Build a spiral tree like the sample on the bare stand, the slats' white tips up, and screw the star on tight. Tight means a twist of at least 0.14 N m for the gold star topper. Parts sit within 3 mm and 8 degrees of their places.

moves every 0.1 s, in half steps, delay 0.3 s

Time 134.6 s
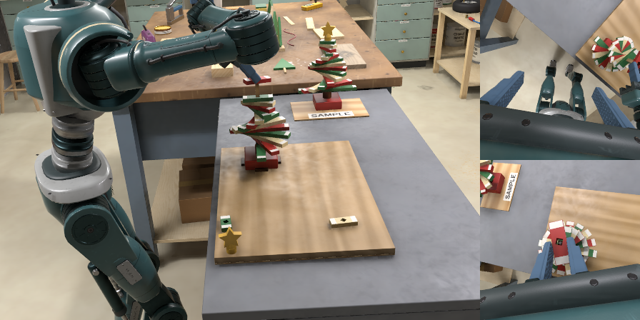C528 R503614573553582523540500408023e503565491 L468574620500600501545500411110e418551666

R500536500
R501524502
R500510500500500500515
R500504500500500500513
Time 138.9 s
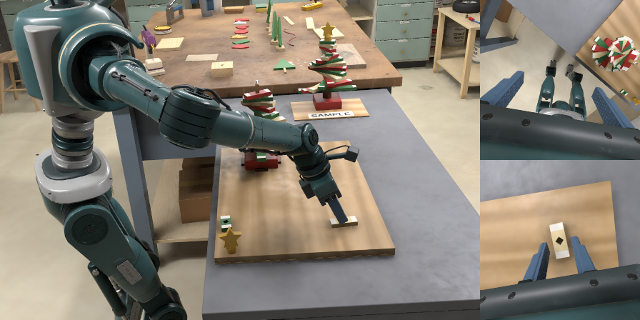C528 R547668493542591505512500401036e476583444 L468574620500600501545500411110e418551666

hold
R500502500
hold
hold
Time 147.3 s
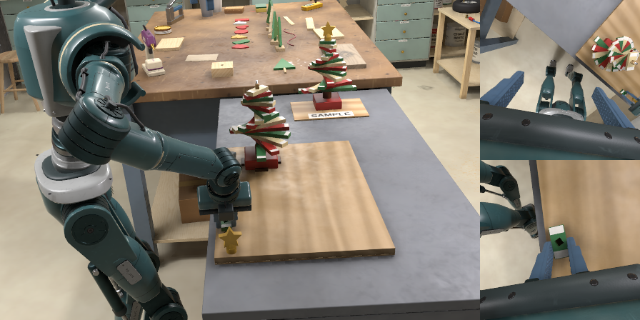C528 R483669496496591542599500510024e439578428 L469574620500600501545500411110e418551666

R524430581500516500500e554512510
R525432583500518500500e569510515
R525432583500518500500
R523434583500516500500
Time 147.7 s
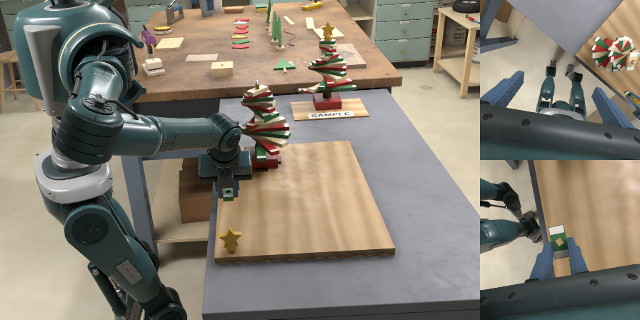C528 R486653509499591542600500502024e445580429 L468574620500600501545500411110e418551666

R525434583500518500500
R525432583500518500500
R524432581500518500500
R524434581500518500500
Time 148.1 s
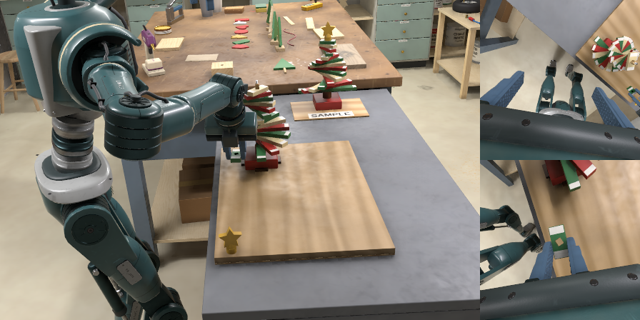C528 R491640525504591542600500490024e458581433 L468574620500600501545500411110e418551666

R525434583500518500500e584466574
R525432583500518500500
R523434579500516500500
R519448563502514499500
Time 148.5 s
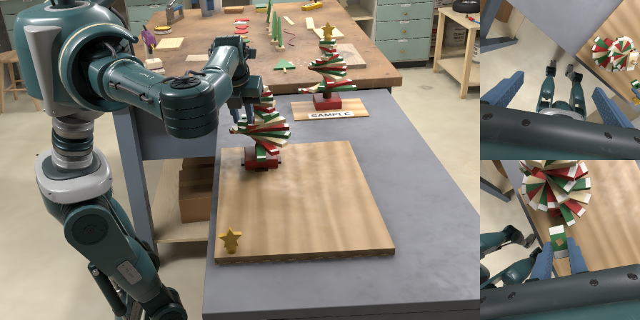C528 R496624545510591541597500475024e483576450 L468574620500600501545501411110e418551666

R514462546502510499500
R507480523
R503494507500502500500
R500500500
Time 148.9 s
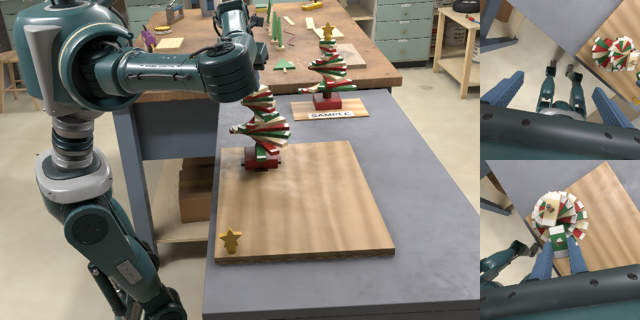C528 R501612559514591539594500465024e493570462 L468574620500600501545500411110e418551666

hold
R501500502
R505502517
R509504533
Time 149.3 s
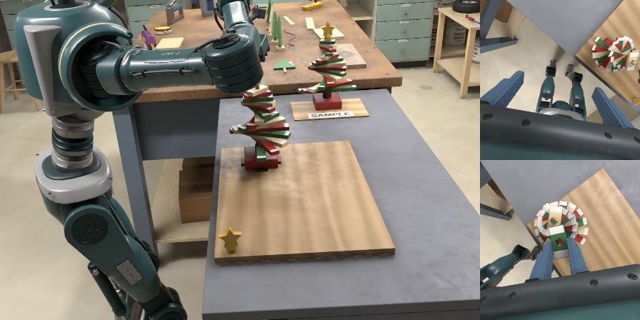C528 R501609562515591539593500463024e494568466 L468574620500600501545500411110e418551666

R511504543
R508506542
R505512528
R503516512
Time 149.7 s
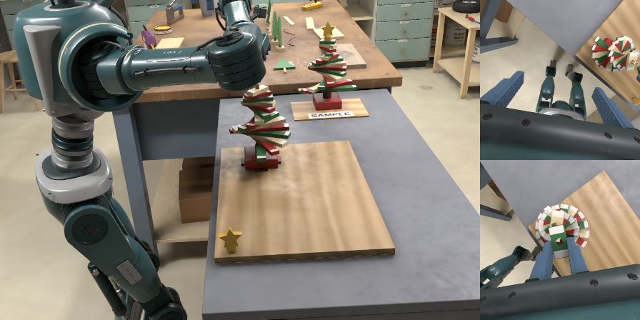C528 R502610566515591539593500463024e496568469 L468574620500600501545500411110e418551666

R502520504
R500522500
R500522500e499502498
R500520500
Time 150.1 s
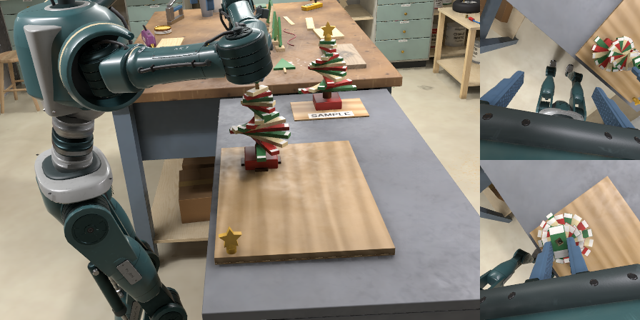C528 R504612572515591539593500463024e499568475 L468574620500600501545500411110e418551666

R500514500
R500508500500500500515
R500502500500500500513
hold
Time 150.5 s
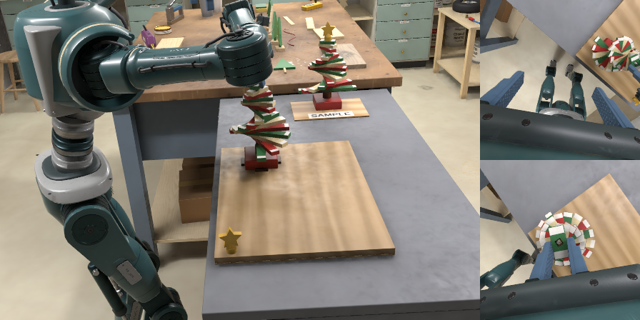C528 R504617572515591539593500463024e499569475 L468574620500600501545500411110e418551666

hold
hold
hold
hold
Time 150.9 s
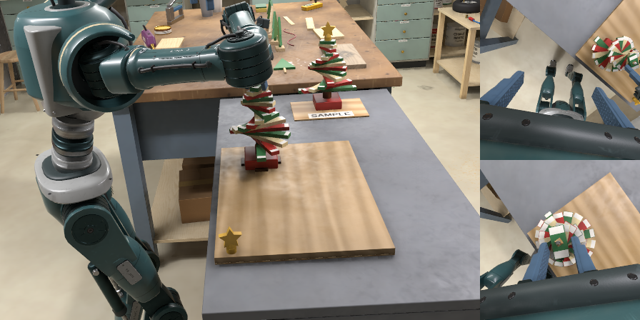C528 R504618572515591539593500463037e499570475 L468574620500600501545500411110e418551666

R498478490
R497462476498502501500
R502478445494514502500
R509510421491524504500
R514532408489530505500
R514546406490532506500
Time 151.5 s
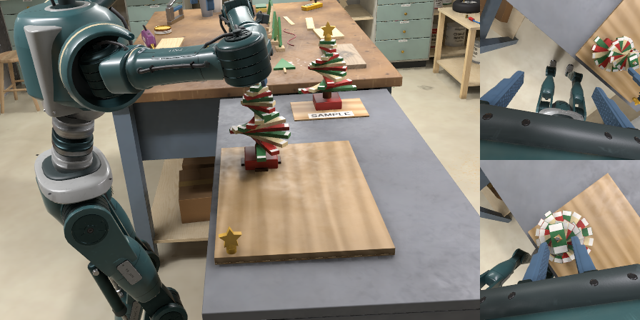C528 R503613569516591538592500462037e497568471 L468574620500600500545500411110e418551666

R512550407490532506500
R507548406490532508500
R502548404490532508500
R496548405490532508494
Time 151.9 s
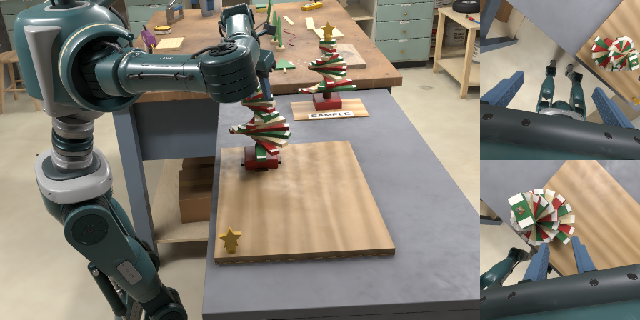C528 R506619551519594529583500444037e491572460 L468574620500600500545500411110e418551666

R490546407491534510500
R486544406491534510500
R479544407491532510500
R474544409492532512500
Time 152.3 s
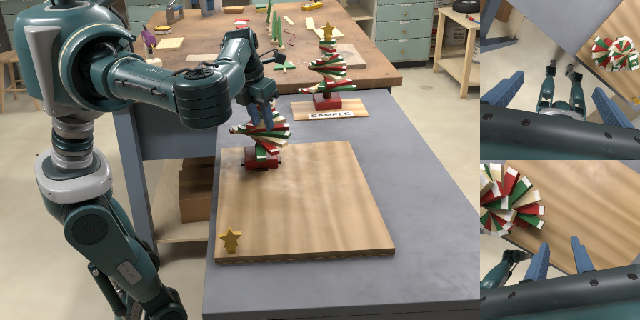C528 R506630528519597516565500424031e477578444 L468574620500600500545500411110e418551666

R468542411494532511500
R466540410496532510500e416512463 Le500498500
R462540412496532512500
R459540415496532512500
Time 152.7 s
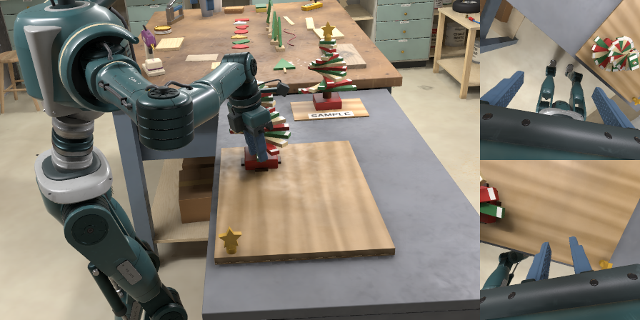C528 R503639510515599508547500412031e465580437 L468574620500600500545500411110e418551666

R459540415496532512500
R460536417496530512500e419502486
R468530433497524510500
R479520454499516507500
